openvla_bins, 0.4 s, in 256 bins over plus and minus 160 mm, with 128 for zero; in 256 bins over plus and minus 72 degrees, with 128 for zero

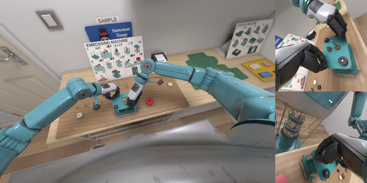R -16 61 538, -3 56 83, -67 60 -43, 18, tips 14 31 124, 24 62 125, 7 65 125. L -143 29 559, 2 50 86, -68 64 -36, 18, tips 15 -31 124, 24 -63 125, 7 -63 125. Base. Camera 624, 0 -53 -85

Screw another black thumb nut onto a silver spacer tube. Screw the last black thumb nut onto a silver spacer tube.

129 129 128 127 172 198 7 128 128 128 128 128 128 128 128 128 127 127 128 128 172 197 7 128 128 128 128 128 128 128 128 128 128 128 128
